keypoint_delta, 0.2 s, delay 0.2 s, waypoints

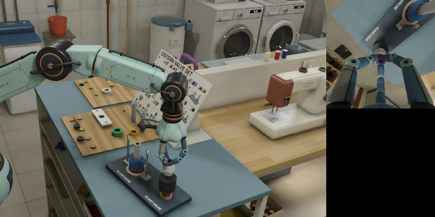R 65 730 1001, 0 100 0, 56 0 83, 19, tips 0 -17 147, 14 9 147, -17 10 147. Base. Camera 902, 3 48 88, 100 -6 0

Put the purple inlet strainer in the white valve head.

R500500500495500492505500506t500495500i503501500m496502500 B500500500
